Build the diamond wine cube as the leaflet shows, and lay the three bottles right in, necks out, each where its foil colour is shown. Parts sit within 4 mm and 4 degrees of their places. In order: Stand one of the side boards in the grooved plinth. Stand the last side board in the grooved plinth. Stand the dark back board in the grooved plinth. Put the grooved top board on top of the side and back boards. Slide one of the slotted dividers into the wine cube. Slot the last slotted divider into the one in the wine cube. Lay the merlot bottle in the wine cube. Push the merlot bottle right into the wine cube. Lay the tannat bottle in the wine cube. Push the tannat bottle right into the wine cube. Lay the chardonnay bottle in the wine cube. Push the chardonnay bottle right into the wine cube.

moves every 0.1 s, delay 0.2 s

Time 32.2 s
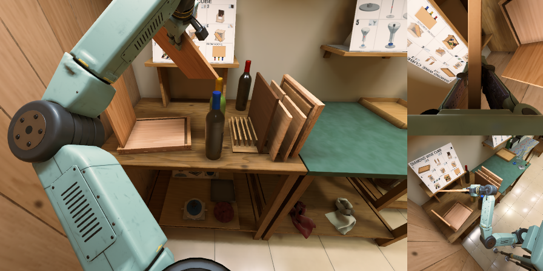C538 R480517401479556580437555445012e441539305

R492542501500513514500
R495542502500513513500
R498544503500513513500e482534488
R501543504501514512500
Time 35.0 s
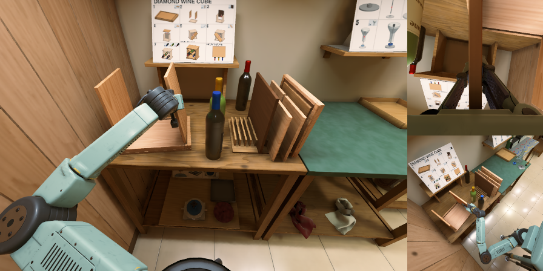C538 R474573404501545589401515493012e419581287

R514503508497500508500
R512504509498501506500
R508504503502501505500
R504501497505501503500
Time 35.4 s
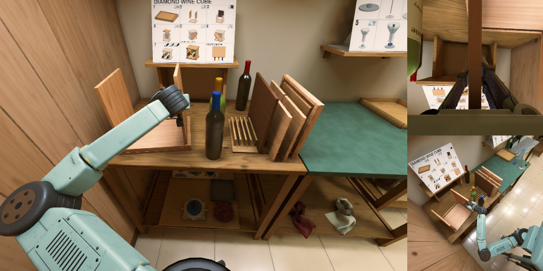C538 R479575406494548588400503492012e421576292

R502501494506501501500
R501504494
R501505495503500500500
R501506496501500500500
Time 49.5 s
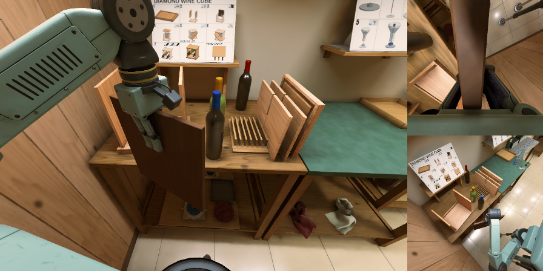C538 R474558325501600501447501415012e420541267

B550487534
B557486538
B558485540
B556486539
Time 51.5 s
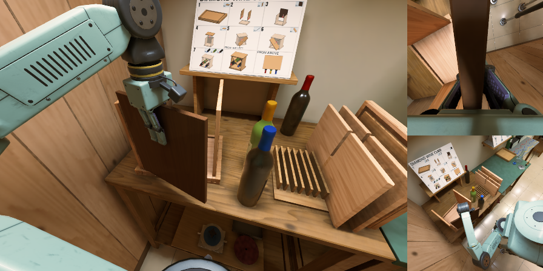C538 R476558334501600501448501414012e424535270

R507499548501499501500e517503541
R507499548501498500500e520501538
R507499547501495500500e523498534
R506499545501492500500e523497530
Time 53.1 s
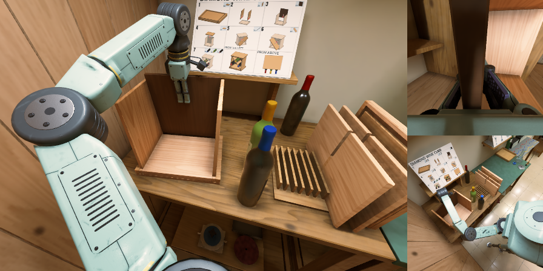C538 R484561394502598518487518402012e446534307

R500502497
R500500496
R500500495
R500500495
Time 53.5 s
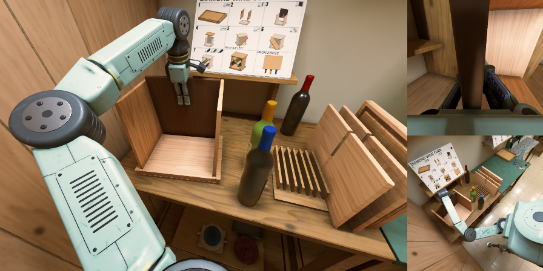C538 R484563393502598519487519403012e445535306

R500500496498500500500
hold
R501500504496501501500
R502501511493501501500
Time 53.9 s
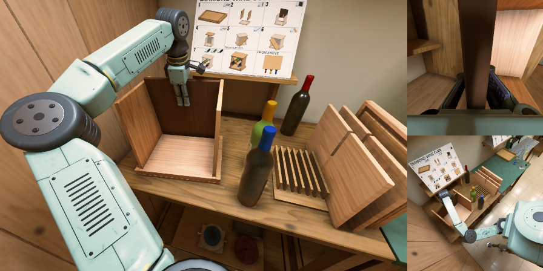C538 R484564392503598519488519403012e444535305

R503502517492501501500
R503505518492500501500
R502508516494500501500
R502511513496500501500
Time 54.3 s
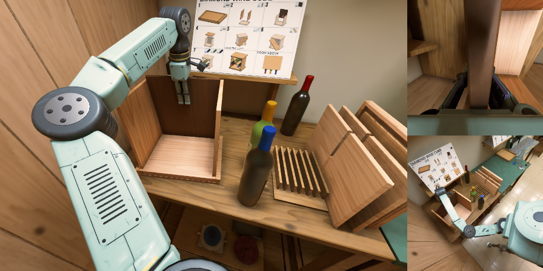C538 R484563395502599512487512402012e451535312

R502515510497500501500
R501518508497500500500
R501521506
R501523504
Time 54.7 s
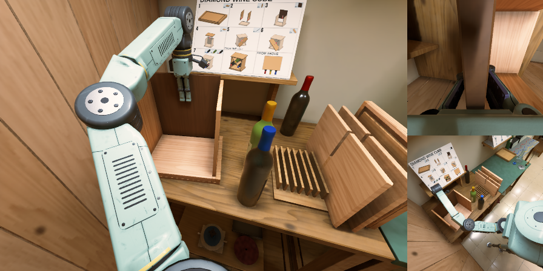C538 R485563401501600504487504401012e460536319

R501523504
R501523505498500500500
hold
hold
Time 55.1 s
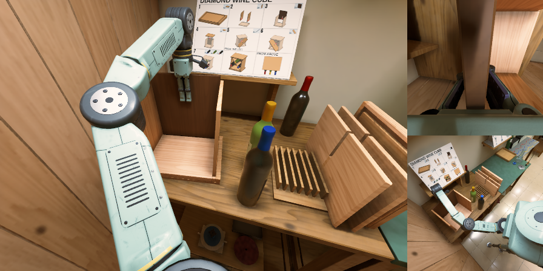C538 R485563401500600503487503401012e461536320

R501518504
R501513503499500500500
R500505502500500500500
R500497499502500499500
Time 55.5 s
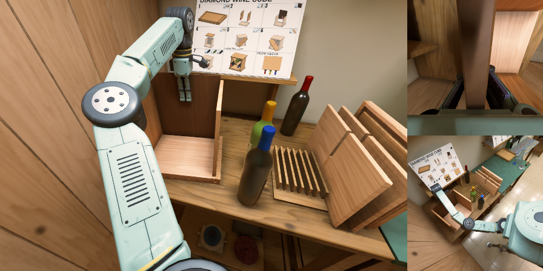C538 R485563401500600503487503401012e461536320

R499493492507500499500
R498491485511500498500
R496492483510500497500
R497494487507500498500e475502480
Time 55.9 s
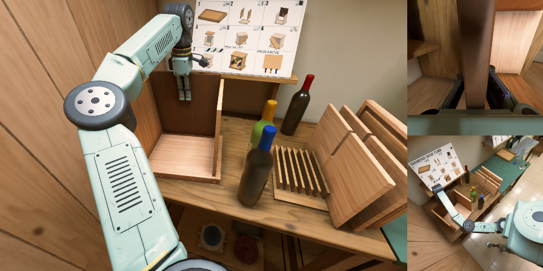C538 R485561398501600509487510401012e457535315

R499496493504500499500e487506493
Re496507501
hold
R500499500
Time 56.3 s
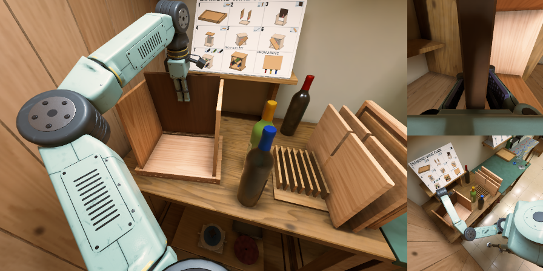C538 R484560394503598519487519403012e446535308

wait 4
R500498499
hold
R501498499
hold
hold
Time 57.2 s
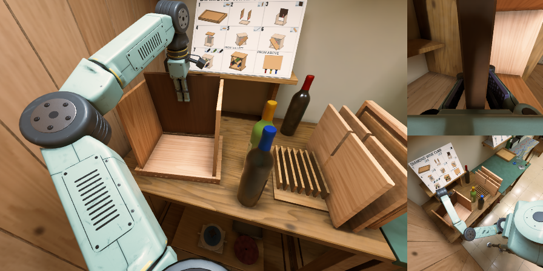C538 R484560394503598519487519403012e446536308

hold
R500503499
R500507498
R500508499
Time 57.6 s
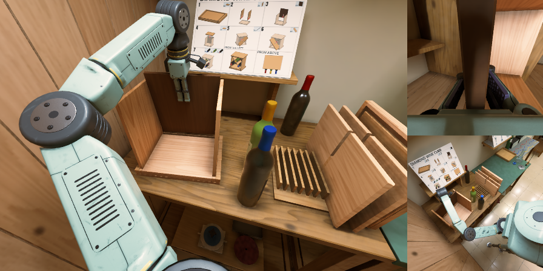C538 R484560394503598519487519403012e446536308

R500505499
R500502497499500499500
R499500495
R499500495
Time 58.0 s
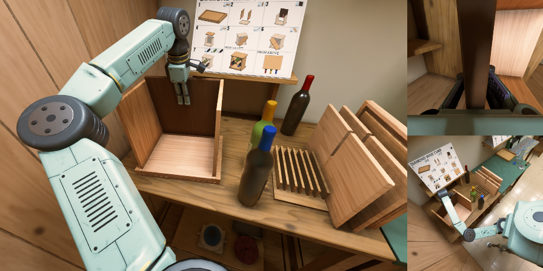C538 R484563393503598519487519403012e445538308

R500500495
R500500496
R500500498498500499500
R501499505496500500500
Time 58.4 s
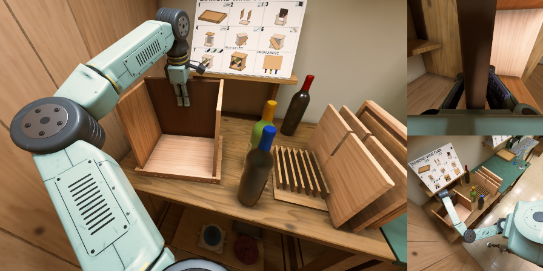C538 R484564391503598518487519403012e443538306

R502499511493500500500
R503501515492500500500
R503502516492500500500
R503503514493500500500
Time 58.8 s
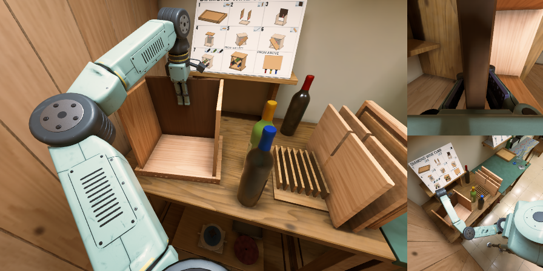C538 R484564395502599512487512402012e447538310

R503504511495500500500
R502505507497500500500
R502505505
R501505502500500499500
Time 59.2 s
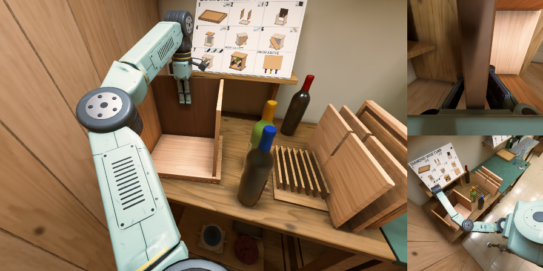C538 R485566400501600502487502401012e458539319

R501504501
R501502501
hold
hold
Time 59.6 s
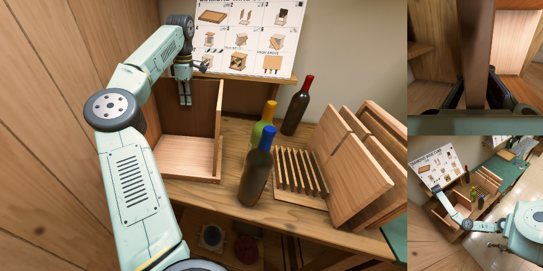C538 R485568401500600501487501401012e460540321

hold
R500503501501500499516
hold
hold
hold
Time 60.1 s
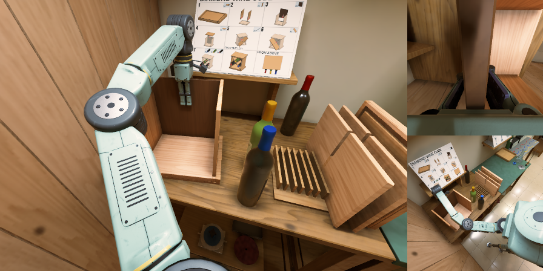C538 R485568401500600501487501401012e460540321

R500503500500500500500
hold
R500499501
R500492501501500500500
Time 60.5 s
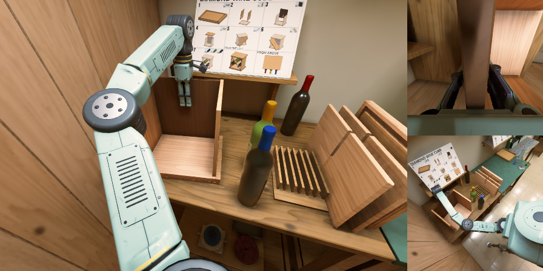C538 R485568401501600501487501401028e460540320

R499481501503500500500
R499472500504500499500
R500466500506500499500
R500461500509500499500
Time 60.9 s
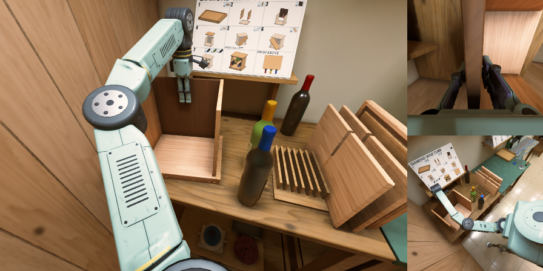C538 R485562402501600504487504401028e461538320

R499458499511500499500
R499456497512500498500
R500461497511500498500
R500469497509500499500
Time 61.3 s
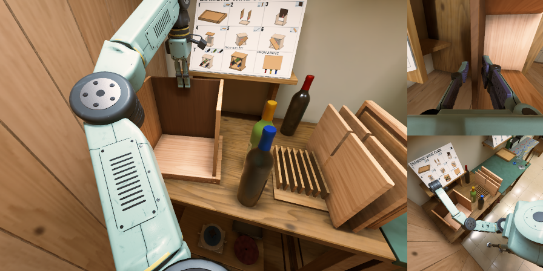C538 R485545401503598517487518402028e462531316

R500481499506500500500
R500491500
hold
hold
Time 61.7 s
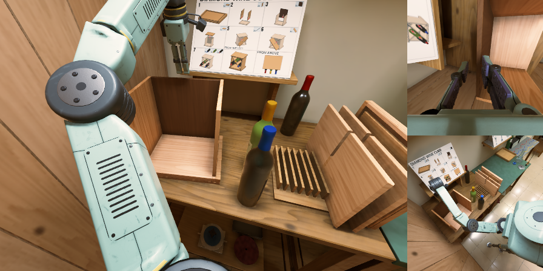C538 R485534400504596529487529405028e460525311

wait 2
B499500500
B492497500
B479493500
R501498498 B464487500
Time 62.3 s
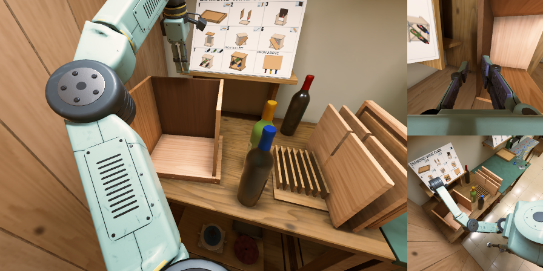C538 R485534400504596528487529405028e460525311

B453483500
B447481500
B446481500
B451482500
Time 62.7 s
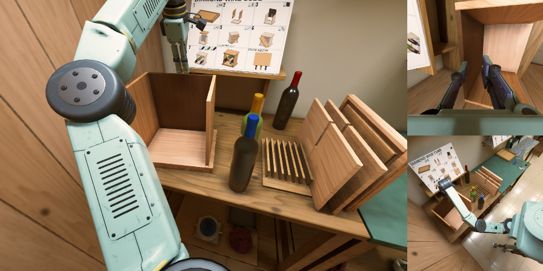C538 R485534400504596528487529405028e461525311

B458485500
B470489500
B486495500
hold
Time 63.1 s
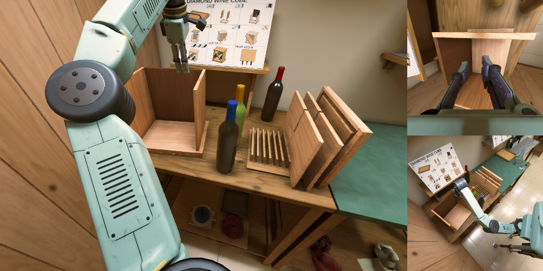C538 R485534400504596529487529405028e459525313

hold
hold
hold
hold
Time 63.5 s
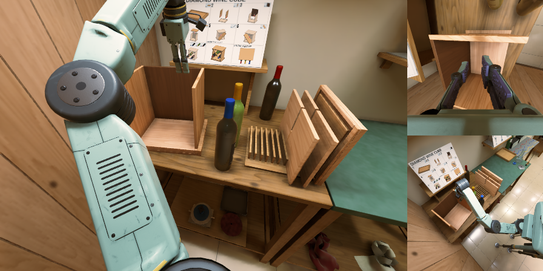C538 R485534400504596528487529405028e461525310

hold
hold
hold
R510500495502498496507
R521500489504495492500e480508493
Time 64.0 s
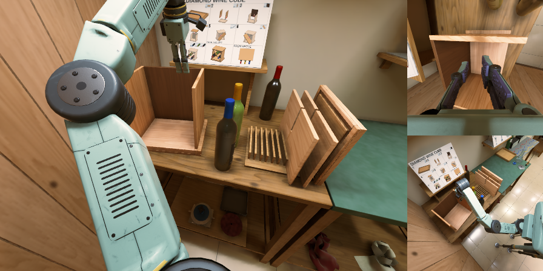C538 R485534400504596529487529405028e460525311

R531499482506493488500e474514492
R538500479507492485500e472516490
R543502477507491484500e475521495
R546502476506490484500e479521497
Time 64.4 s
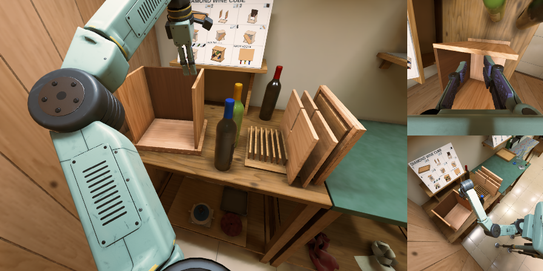C538 R493534396512593534497535406035e453528308

R548504476506489485500e485521502
R550504475507489485500e491520506
R551504476507489485500e495514504
R552504477506489486500e500503502
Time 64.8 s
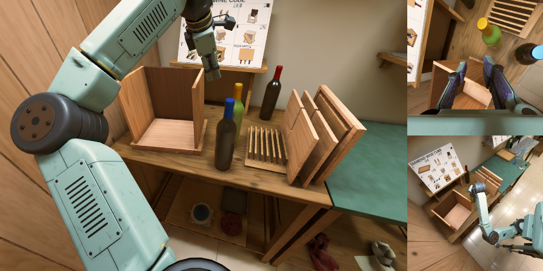C538 R513535386525585547519543412035e444537307

R553503477506489486500e507503509
R553502478506490486500e513506516
R553501479506490486500e518502517
R553499478506490486500e525501521
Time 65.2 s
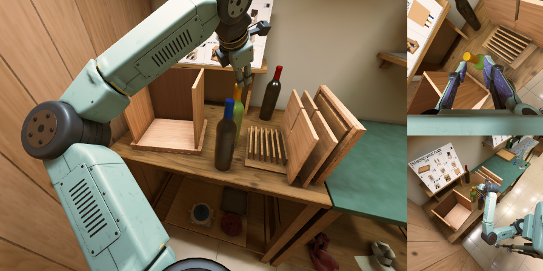C538 R535536376532573560543545422035e444540309

R554497477506491486500e531499522
R553497478506492485500e537502525
R553498478507491485500e544506528
R552500478507491484500e548504525
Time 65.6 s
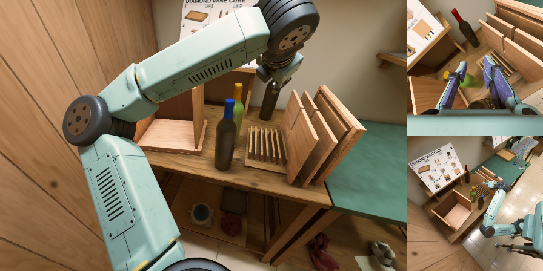C538 R557536366536560571563541434035e455540317

R550503477506491484500e547496517
R548505477506491484500
R546509476506490484500
R545512476506490484500
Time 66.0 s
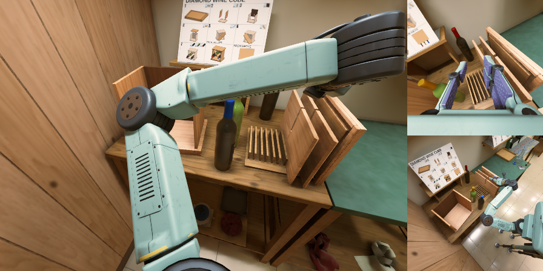C538 R580536357538544582579530447035e475540327

R544516476506490484500
R541518477506490485500
R533516480505491487500
R525513484504493490500
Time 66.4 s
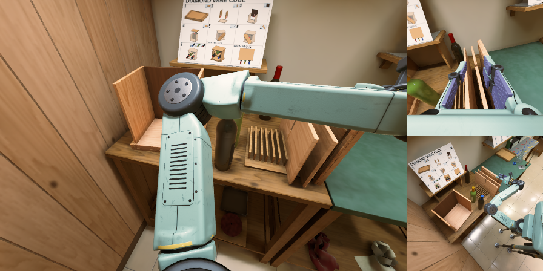C538 R600541347533527590591514462035e498534329

R513507492502496495500
hold
R500500500
R500500500
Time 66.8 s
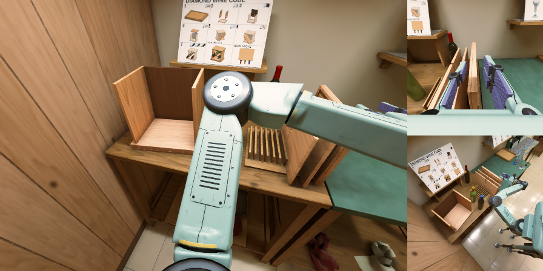C538 R611547340526517595596503473035e516534327

hold
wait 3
R500500501
hold
hold
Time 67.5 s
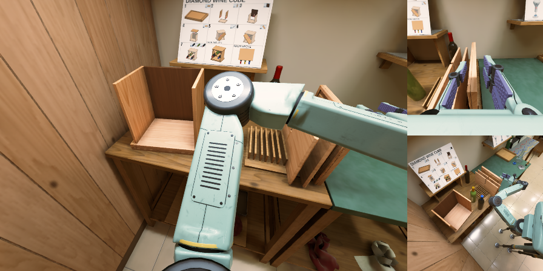C538 R611547340526517595596503473035e516534327

hold
R500513504502500499500
R500527508504500498500
R501541512507500498500
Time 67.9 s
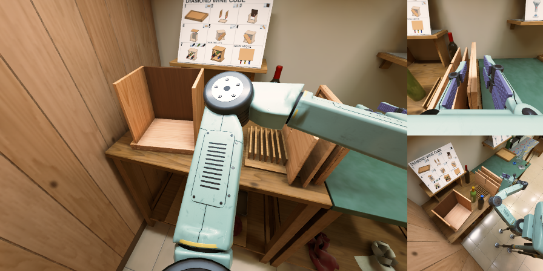C538 R611547340526517595596502473035e516534327

R503547513510500497500
R504550515511500497500
R504547517511500497500
R504541516514501496500e521502495
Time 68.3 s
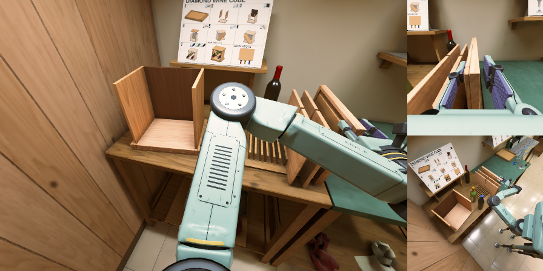C538 R612565346527504596596502473035e518540330

R503531512516501496500e533477480
R502517510515500496500e535472475
R501508509511500496500e528481479
R501503509505500498500e514490488
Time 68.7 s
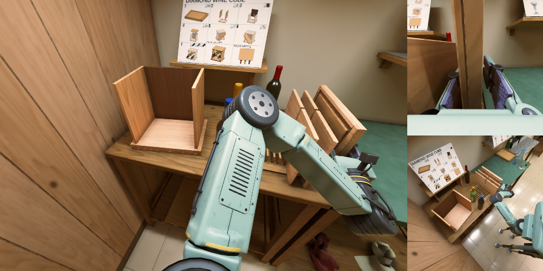C538 R613581352527481594596502473035e528541328

R501499508e503495496
R501499505e499498499
hold
hold
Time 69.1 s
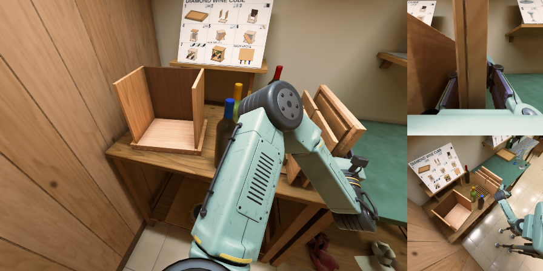C538 R614581355527473593596502473035e536536322

hold
R500499501500500500465
hold
hold
hold
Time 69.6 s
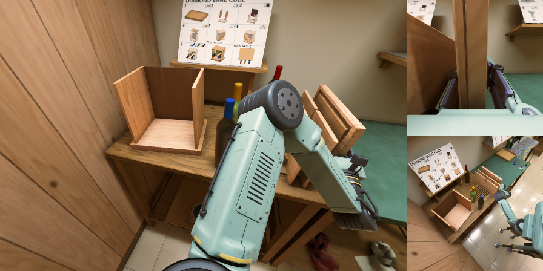C538 R614581355527474593596501473033e535536322

hold
hold
hold
hold
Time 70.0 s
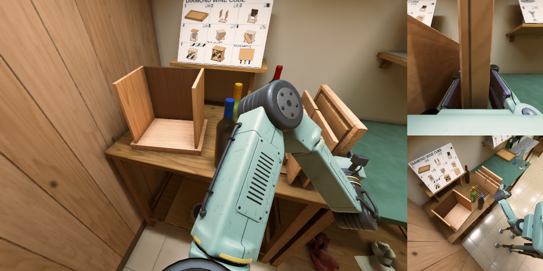C538 R614581355526474593596502473022e535536322

R501494500498500501500
R502482501495500502500e485491502
R502469502491500503500e472486504
R501461504488500503500e465487505
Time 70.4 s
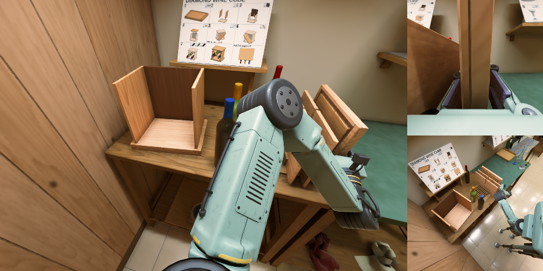C538 R614580355527477593596502473022e535535321

R502458507486500503500e465491505
R503461510485500504500e470499507
R504465513486500503500e478509510
R505467517487500503500e486517513
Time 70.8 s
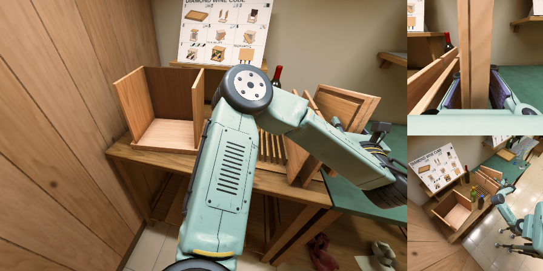C538 R615565358527502596596502473022e520530323

R506470519487500503500e494521513
R506472521487500503500e502523512
R505477520487500503500e508519508
R504480516488500503500e512515504
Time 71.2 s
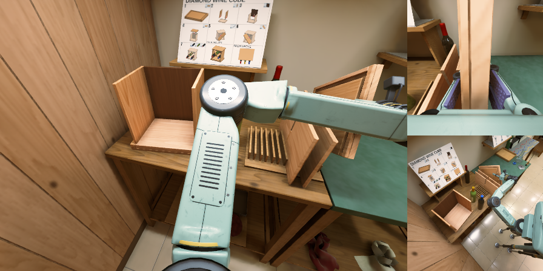C538 R617553366525531592596502473022e513536329

R503484512486500503500e516511501
R502487509486500503500
R501491505486500503500
R500493500486500504500
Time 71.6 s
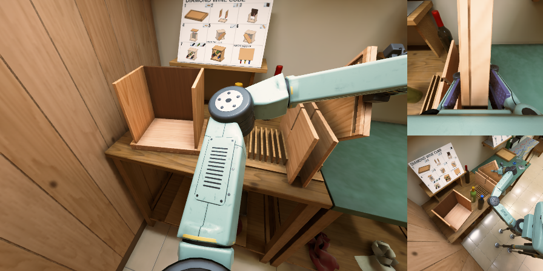C538 R619546373522555580596502473022e519543331

R498497495485500504500
R497500491485500504500
R497503490485500504500
R497506491485499504500e512497493
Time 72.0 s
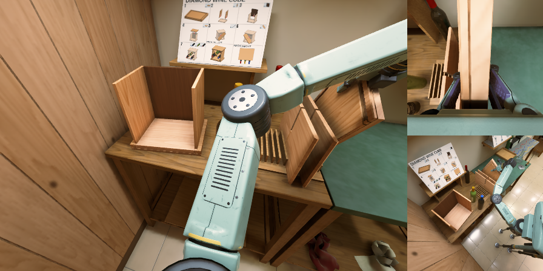C538 R618545373517575564596501472022e527541328

R498510495484499504500e514500493
R499515499483500504500e518503493
R502518507485500504500e522505491
R504519516487500504500e530503484
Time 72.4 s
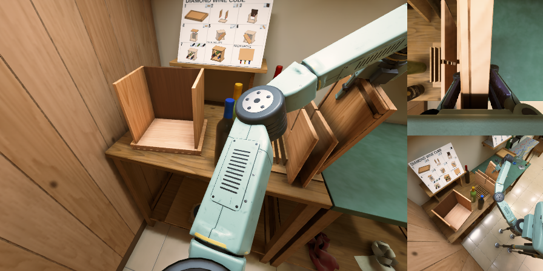C538 R617550370511590542596500473022e534540325

R504517517490500503500e529501482
R502511508e514502492
R500504501499500500500e501503500
R500502500e496503503
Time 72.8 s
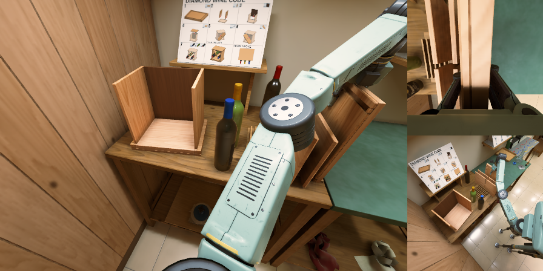C538 R619558376507597525596500473022e546542319

Re497502502
hold
hold
R501504501501500500514
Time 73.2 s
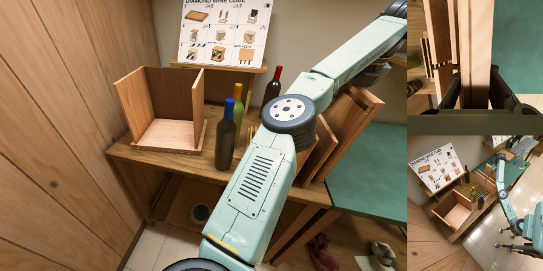C538 R619559376507597524596500472022e547542319

R501504501501500500513
hold
hold
hold
